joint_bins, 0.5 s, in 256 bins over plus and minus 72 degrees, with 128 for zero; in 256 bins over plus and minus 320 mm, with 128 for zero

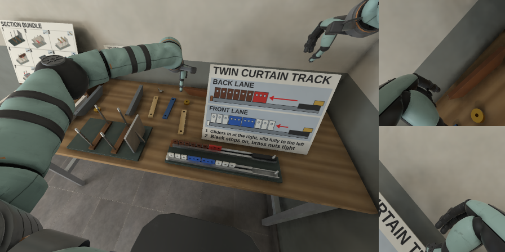R joints 95 72 -67 97 91 -76 69, 606 -231 339, 20 2 -98, 97 9 21, 26, tips 13 20 105, 18 58 106, 4 59 105. L joints 88 45 -81 70 83 -66 72, 673 162 146, 0 0 -100, -100 0 0, 60, tips 13 10 103, 13 -89 104, 5 -37 63. Torso joints 268. Base. Head 12 46. Camera 124 16 549, 61 14 -78, 20 -98 -2

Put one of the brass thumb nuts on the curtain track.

128 128 128 128 128 128 128 82 128 128 128 128 128 128 128 128 128 120 116 128 110 121 140 119 92 128 121 128 128 136 128 128 128 128 128 128 128 128 128 128
